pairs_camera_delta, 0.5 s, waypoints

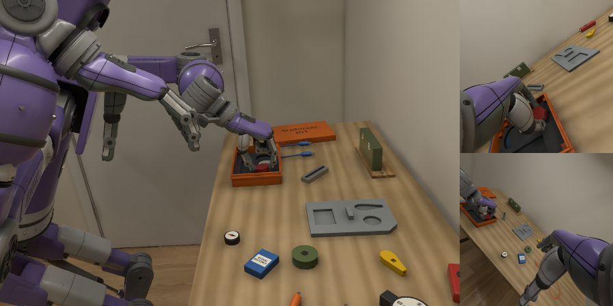R -113 -11 545, 11 91 41, 97 -18 14, 96, tips 15 -12 123, 21 106 124, 4 106 125, -13 107 122. L 78 30 924, 21 89 40, -97 16 15, 17, tips 16 -24 124, 16 -67 125, 7 -44 63, -10 -43 56. Base. Camera 451, -11 -91 -41

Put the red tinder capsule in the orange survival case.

L: position x=+2 y=+7 z=+3 rotation rx=+0.0 ry=-0.4 rz=-0.2 grip=-15 thumb thumb_x=+1 thumb_y=-11 thumb_z=-2 index index_x=+1 index_y=+11 index_z=-3 middle middle_x=+0 middle_y=+0 middle_z=+0 ring ring_x=+0 ring_y=+0 ring_z=+0
